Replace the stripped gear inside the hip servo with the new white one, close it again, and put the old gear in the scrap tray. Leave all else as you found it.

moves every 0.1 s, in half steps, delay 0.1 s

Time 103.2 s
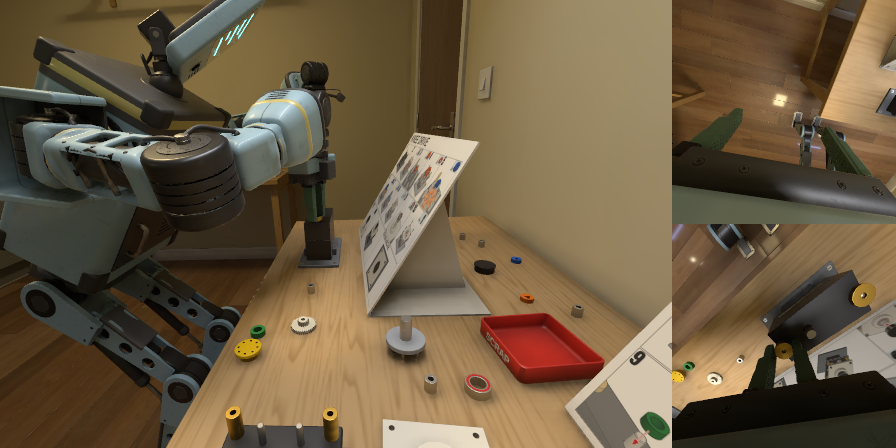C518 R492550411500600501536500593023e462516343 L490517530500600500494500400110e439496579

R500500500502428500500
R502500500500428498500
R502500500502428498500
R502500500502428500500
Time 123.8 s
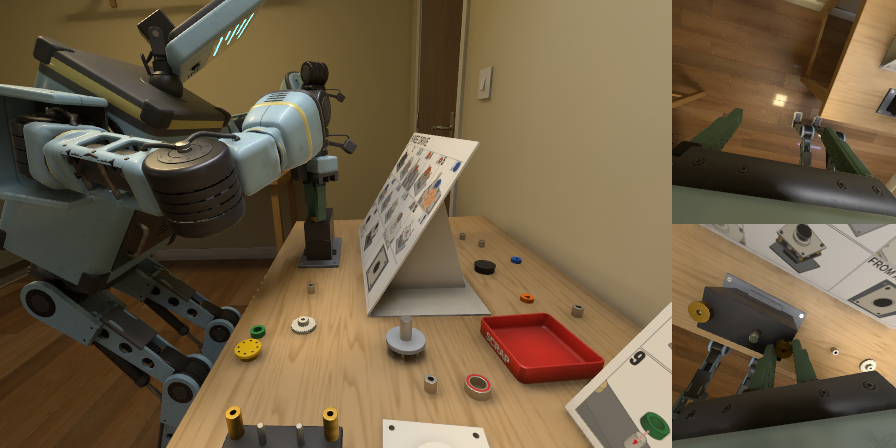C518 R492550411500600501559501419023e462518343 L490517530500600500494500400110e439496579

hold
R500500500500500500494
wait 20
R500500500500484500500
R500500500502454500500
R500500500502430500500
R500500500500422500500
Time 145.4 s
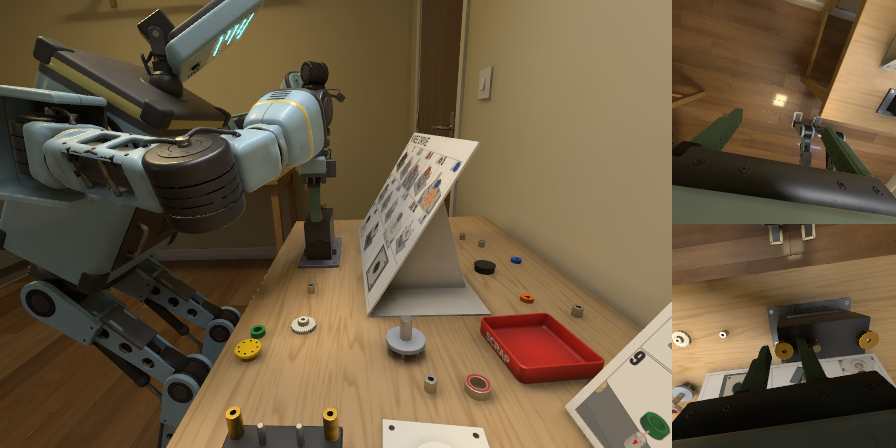C518 R492550411498600501501499600037e463517343 L490517530500600500494500400110e439496579

R500500500498560500500
R500500500500560500500
R500500500500562500500
R500500500500562502500
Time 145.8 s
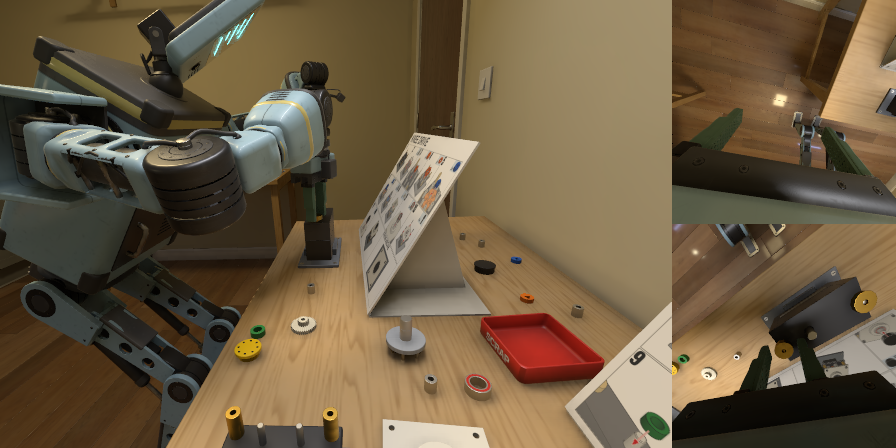C518 R492550411499600501545500589037e463518343 L490517530500600500494500400110e439496579

R500500500500560502500
R500500500500560500500
R500500500500562500500
R500500500500562500500
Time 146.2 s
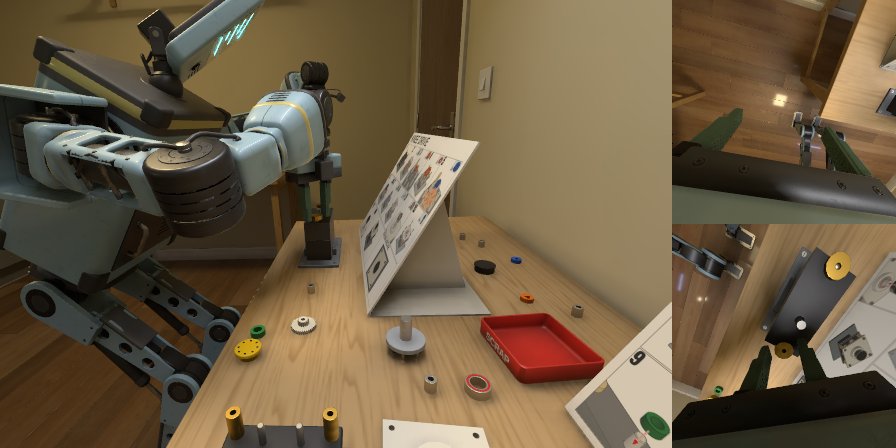C518 R492550411499600502580500560037e462518343 L490517530500600500494500400110e439496579

R500500500500562500500
R500500500500562500500
R500500500498562502500
R500500500498560502500
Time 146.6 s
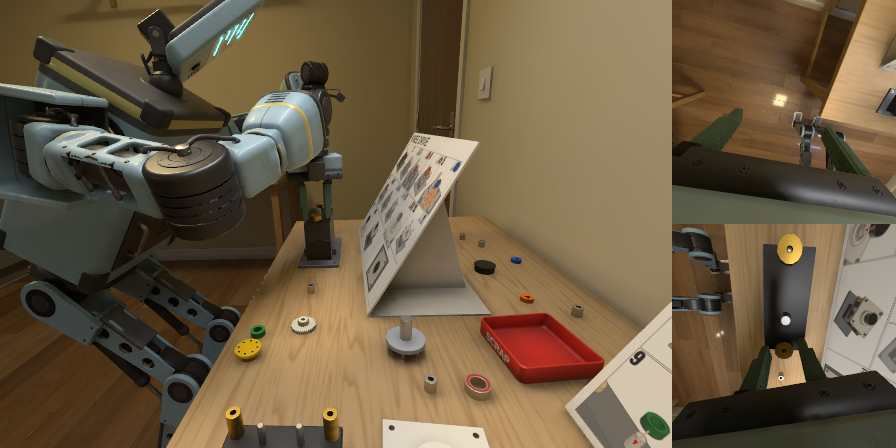C518 R492550411499600502599500516037e462519343 L490517530500600500494500400110e439496579

R500500500500560500500
R500500500500562500500
R500500500500562500500
R500500502500560500500
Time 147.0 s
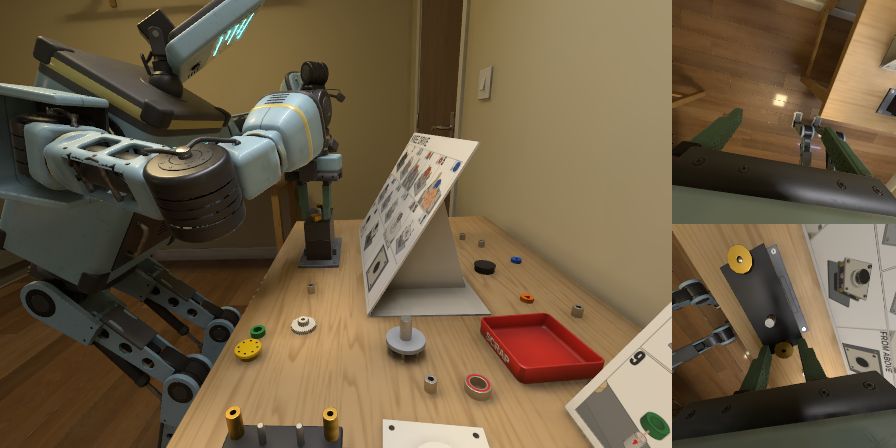C518 R492550411499600502596501470037e462520343 L489517530500600500494500400110e439496579

R500500502500560500500
R502500500500562500500
R502500500500562500500
R500500500498550502500
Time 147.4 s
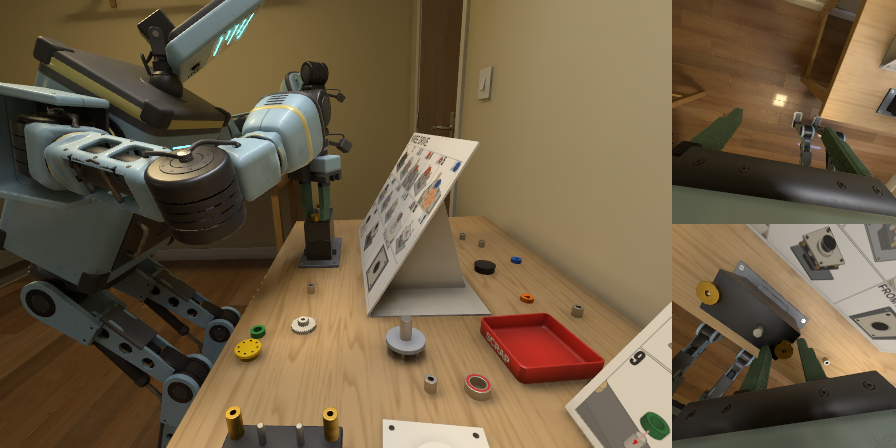C518 R493550411501600502568501427037e462521344 L490517530500600500494500400110e439496579

R500500500498526502500
R500500500500506500500
hold
hold
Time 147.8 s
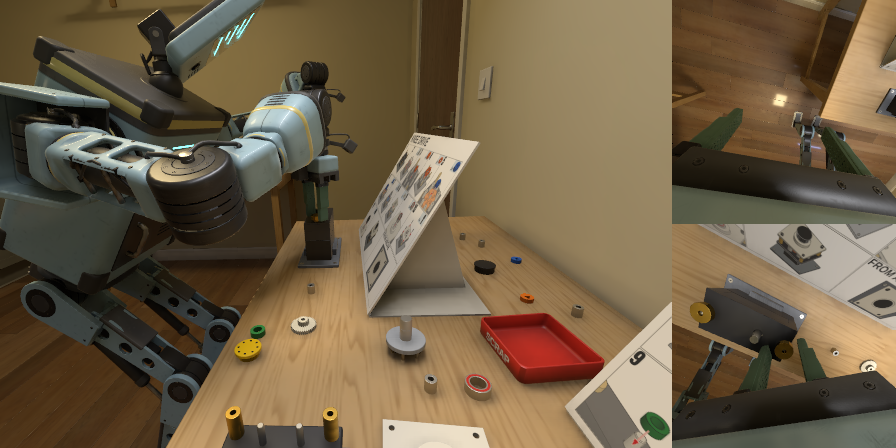C518 R493550411500600502560501420037e462521344 L490517530500600500494500400110e439496579

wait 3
R498500500500500500494
hold
hold
R500500500500500500494
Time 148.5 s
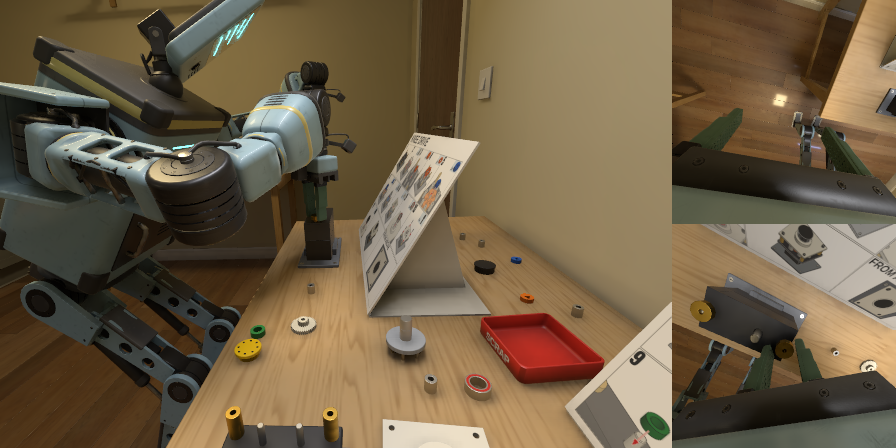C518 R492550411500600502560501420031e462521344 L490517530500600500494500400110e439496579

hold
R500500500500500500494
hold
R500500500
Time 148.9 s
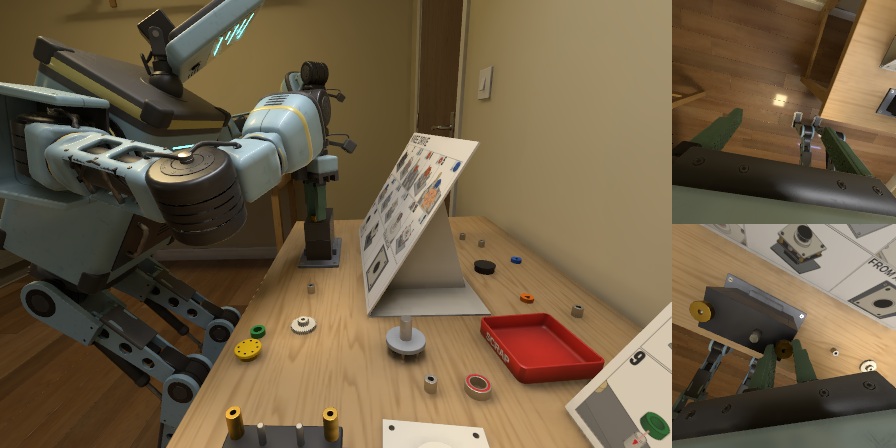C518 R492550411500600502560501420023e462521344 L490517530500600500494500400110e439496579

hold
R500500500500500500494
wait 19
R500500500500486500500
R500500500500454500500
R500500500500430500500
R500500500500422500500
